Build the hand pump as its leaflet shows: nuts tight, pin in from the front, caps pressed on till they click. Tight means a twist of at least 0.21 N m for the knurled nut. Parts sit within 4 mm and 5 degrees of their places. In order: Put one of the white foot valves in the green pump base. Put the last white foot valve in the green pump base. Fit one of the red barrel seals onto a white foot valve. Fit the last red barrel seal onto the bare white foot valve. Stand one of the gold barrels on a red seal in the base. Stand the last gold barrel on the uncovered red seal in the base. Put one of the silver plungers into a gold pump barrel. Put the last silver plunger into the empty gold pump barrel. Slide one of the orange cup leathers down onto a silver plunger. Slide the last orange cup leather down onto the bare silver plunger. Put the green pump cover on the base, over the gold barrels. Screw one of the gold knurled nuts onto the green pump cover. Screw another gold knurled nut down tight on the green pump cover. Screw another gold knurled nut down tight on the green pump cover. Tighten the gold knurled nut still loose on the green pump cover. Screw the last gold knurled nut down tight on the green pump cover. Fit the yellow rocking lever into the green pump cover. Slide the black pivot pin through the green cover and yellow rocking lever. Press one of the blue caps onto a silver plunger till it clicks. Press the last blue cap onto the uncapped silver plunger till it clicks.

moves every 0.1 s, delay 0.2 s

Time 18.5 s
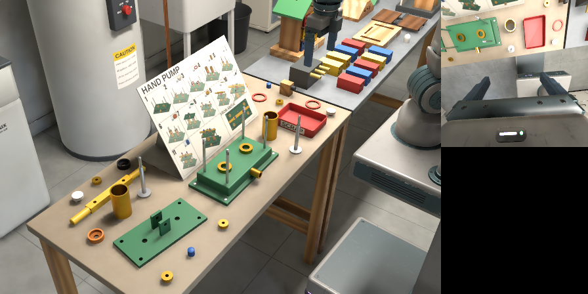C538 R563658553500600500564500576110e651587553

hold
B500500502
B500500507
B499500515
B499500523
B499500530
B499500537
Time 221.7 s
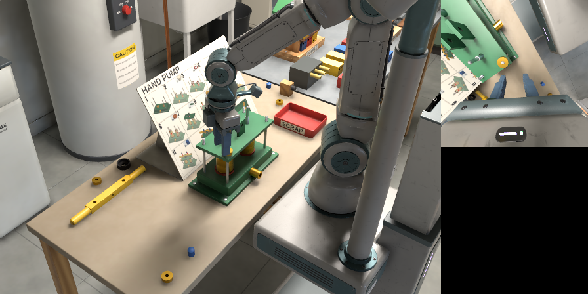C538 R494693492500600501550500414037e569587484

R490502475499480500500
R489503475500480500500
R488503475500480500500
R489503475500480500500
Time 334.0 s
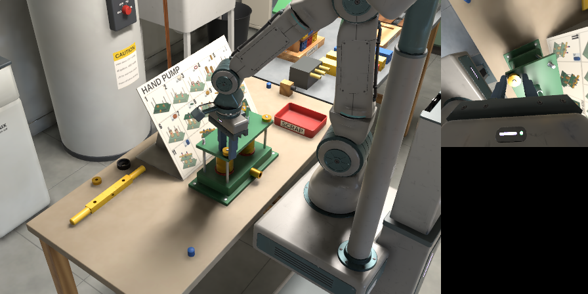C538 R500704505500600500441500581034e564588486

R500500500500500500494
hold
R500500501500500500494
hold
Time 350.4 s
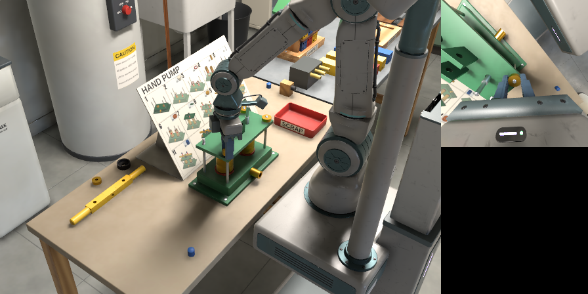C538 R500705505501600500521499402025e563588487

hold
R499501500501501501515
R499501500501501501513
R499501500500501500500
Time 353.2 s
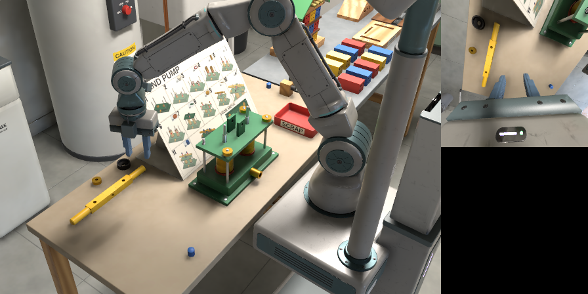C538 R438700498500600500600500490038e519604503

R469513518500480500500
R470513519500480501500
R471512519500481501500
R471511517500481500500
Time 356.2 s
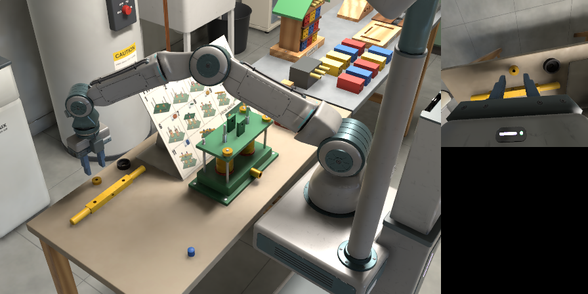C538 R405729518500600500565500576041e490644517

R500514500500484500500
R500516500500483500500
R499515500500483500500
R499514500500484500500
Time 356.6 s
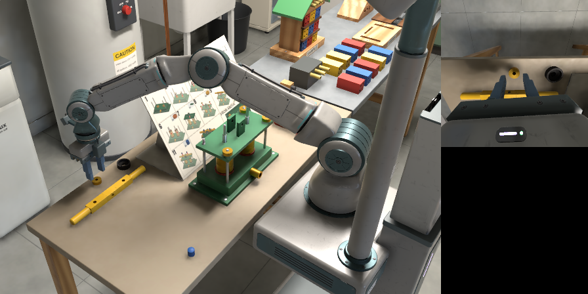C538 R405735518500600500548500588036e489647518

R498512499500486500500e498511505
R499509500500490500500
R500507501500493500500
R500503500
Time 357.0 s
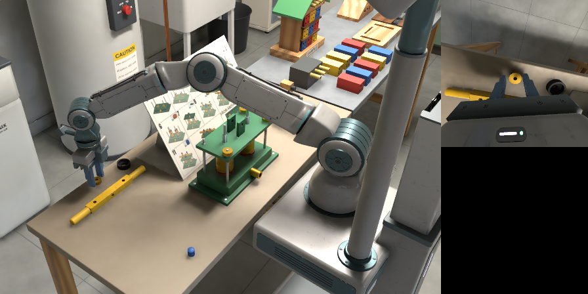C538 R405740518500600500529500596036e488652520

hold
hold
R500500499
hold
hold
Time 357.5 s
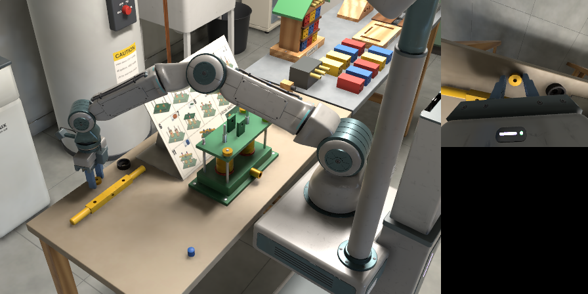C538 R405741517500600500527500596036e488652520

hold
R500499502500500500497
R501499502500500500493
R501500502500500500493
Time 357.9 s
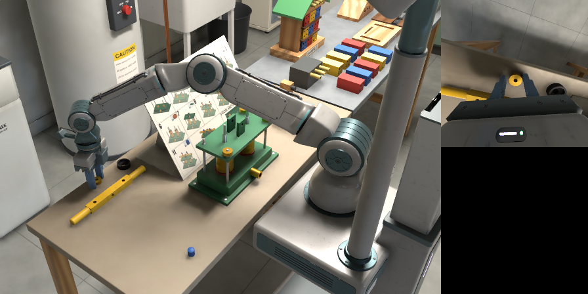C538 R405740518500600500527500596029e488652520

R500500500500500500493
R500500500500500500493
hold
hold
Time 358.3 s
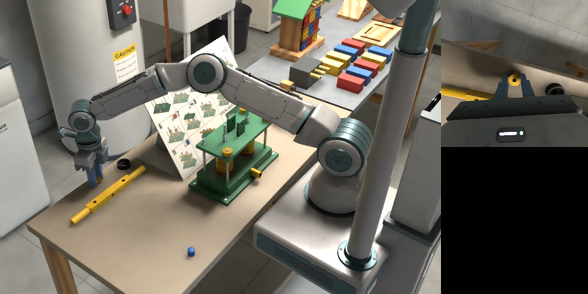C538 R405740518500600500527500596025e488652520

R500500500500500500493
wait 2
R501488500500497500500
R502475499500493500500
R504460497500490501500
R506453494500487500500
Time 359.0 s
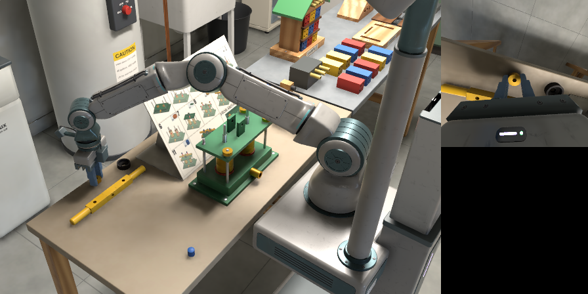C538 R405734517500600500520500598025e489649520

R510453492500483500500
R516460490500481499500
R521469489500480499500
R523475490500481500500e520476507
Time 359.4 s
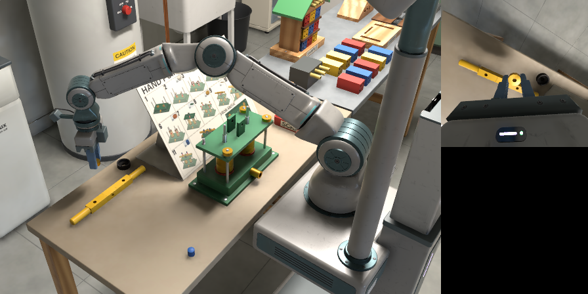C538 R410716514500600500496500600025e495637520

R524481489500481500500
R525484489500480500500
R525485487499480499500
R525485487499480499500
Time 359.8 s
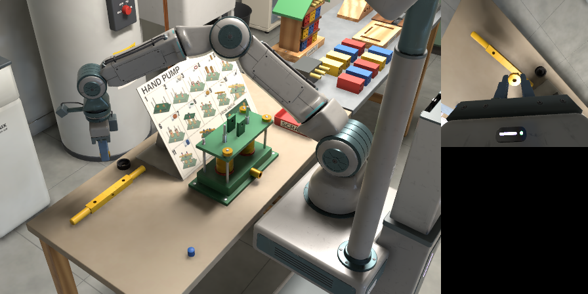C538 R419709510499600500472499596025e504627523

R524485486500480499500
R524485486500480500500
R524485485500480500500
R524485487500481500500
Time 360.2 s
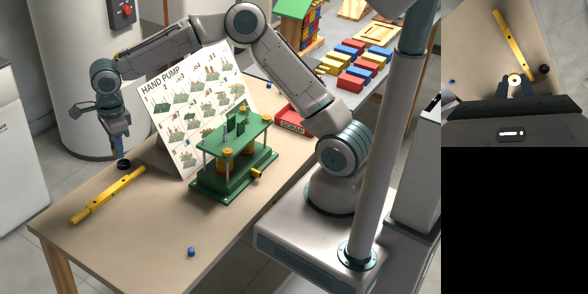C538 R430702503499600500442500582025e512619523

R524485488500481500500e519486504
R524486489500480499500
R524486492500480499500
R524487493500480499500
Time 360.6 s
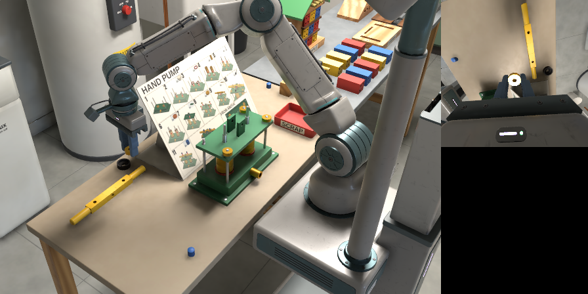C538 R439697499499600500424499565025e520613524

R525488496500480500500
R525489499499481500500
R525490502499481500500
R526492504500480499500
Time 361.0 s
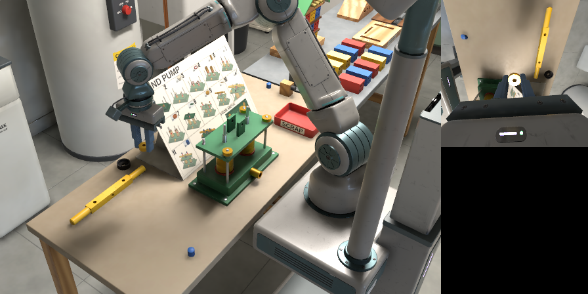C538 R449692497499600500409500541025e529607525

R526494507500480499500
R526495510500480500500e525495511
R527496514500480500500
R528497517500481500500
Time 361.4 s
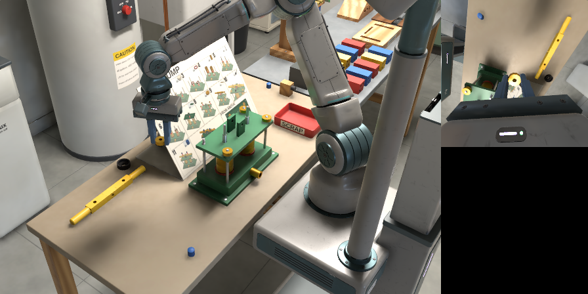C538 R460689500500600500401500513025e539604528

R528498518500481499500
R528499520500480499500
R528499521500480500500
R527499521500481500500
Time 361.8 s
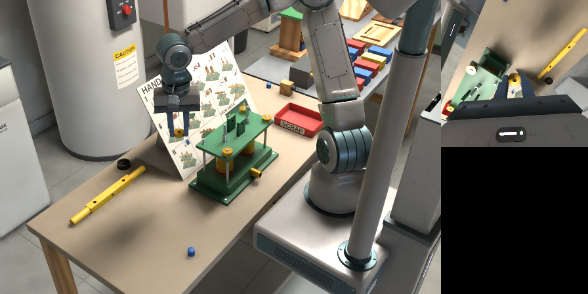C538 R473688508500600500402500481025e551603533

R525501519500482499500
R520505517500484499500
R514508512500488500500
R509509508500492500500
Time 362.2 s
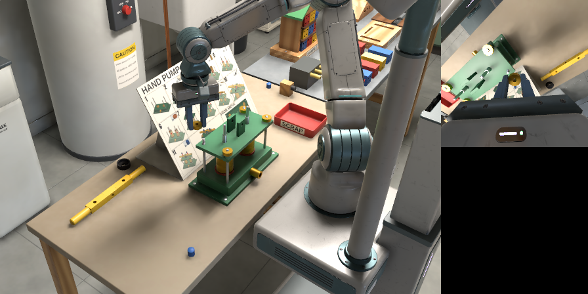C538 R482689515500600500409500459025e562605540

hold
R501502502
hold
hold
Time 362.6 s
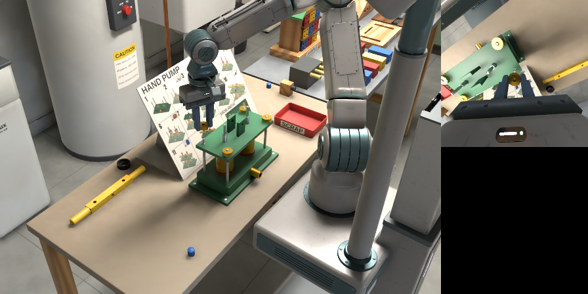C538 R484691517500600500412500453025e564607542

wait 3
R500504500
R500509499e496504505
R500513499
R501513499
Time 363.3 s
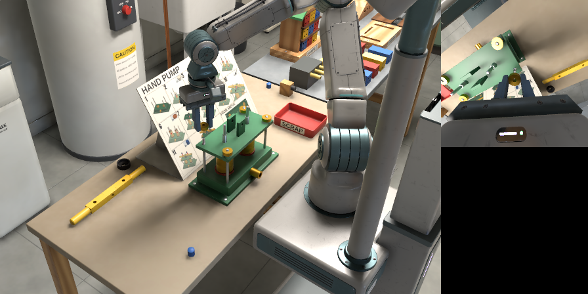C538 R484694517500600500412500453025e564608543

R501512499
R500510500
R500506501
R500503500
